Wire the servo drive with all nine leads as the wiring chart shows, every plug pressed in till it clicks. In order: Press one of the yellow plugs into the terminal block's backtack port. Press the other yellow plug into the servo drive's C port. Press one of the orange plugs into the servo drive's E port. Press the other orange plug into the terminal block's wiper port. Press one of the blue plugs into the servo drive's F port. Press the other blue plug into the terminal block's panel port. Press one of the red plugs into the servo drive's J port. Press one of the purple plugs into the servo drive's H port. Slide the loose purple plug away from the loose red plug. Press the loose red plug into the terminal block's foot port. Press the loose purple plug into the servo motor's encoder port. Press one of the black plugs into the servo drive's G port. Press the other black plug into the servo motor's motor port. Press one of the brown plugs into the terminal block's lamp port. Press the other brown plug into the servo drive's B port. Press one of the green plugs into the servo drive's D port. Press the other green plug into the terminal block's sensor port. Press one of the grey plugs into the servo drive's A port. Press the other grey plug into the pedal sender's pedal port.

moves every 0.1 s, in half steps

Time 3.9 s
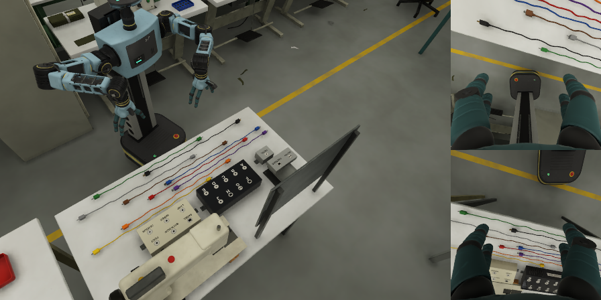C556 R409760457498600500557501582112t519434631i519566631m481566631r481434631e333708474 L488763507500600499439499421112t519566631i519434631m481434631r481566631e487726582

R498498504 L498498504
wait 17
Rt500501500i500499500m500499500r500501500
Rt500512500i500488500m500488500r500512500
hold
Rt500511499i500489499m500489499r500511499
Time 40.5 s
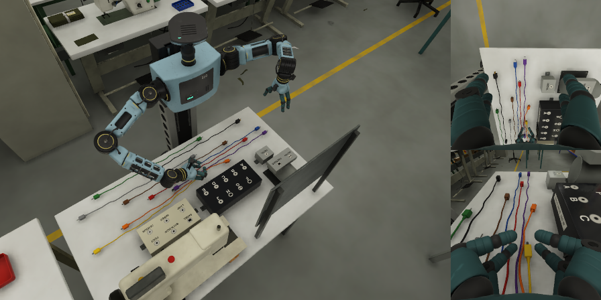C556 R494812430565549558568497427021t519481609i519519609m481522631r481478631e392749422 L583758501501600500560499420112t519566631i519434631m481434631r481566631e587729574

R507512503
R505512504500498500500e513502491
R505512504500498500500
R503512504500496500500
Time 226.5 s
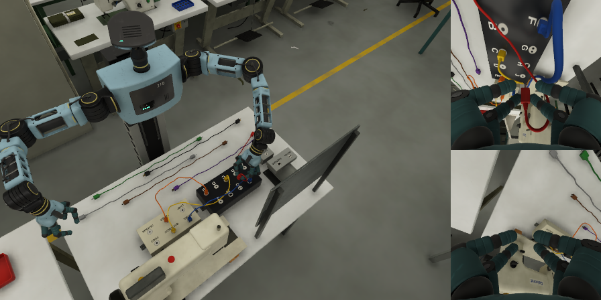C556 R380754334523597492526502597020t519481609i519518608m481521631r481479631e328714404 L539781405467587463577502436024t519520609i519480609m481486629r481513629e545708497

L525528498487516485500
L517516501
L507508503495504496500
L503502504
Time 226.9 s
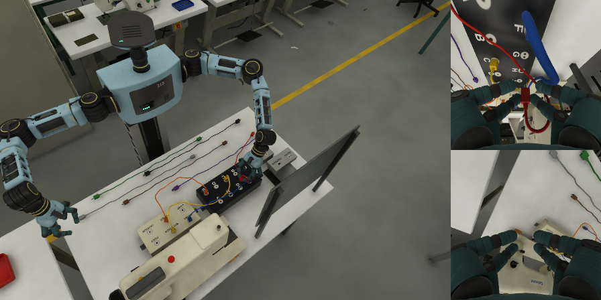C556 R380754334523597492526502597020t519481609i519518608m481521631r481479631e328714404 L542784404469587461573495432024t519520609i519480609m481486629r481513629e546711497

hold
hold
L499508502
L497520501
L496534498
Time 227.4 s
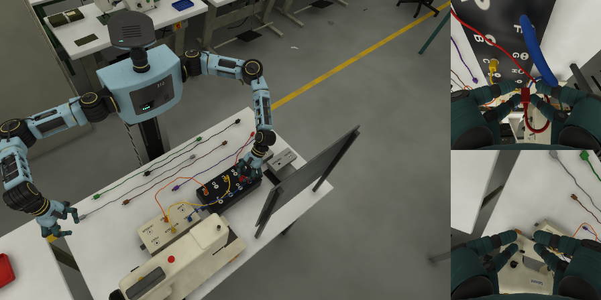C556 R380754334523597492526502597020t519481609i519518608m481521631r481479631e328714404 L542785404469587461573495432024t519520609i519480609m481486629r481513629e545711497

L494546495
L488550492
L483550490
L476544485498500499500
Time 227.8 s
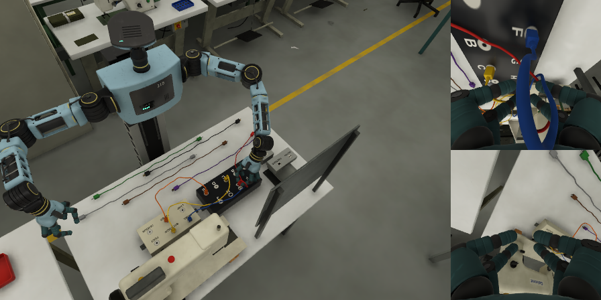C556 R380754334523597492526502597020t519481609i519518608m481521631r481479631e328714404 L540794403469587461573495432024t519520609i519480609m481486629r481513629e545715493

L469538481
L463532476
L457526469
L454522465
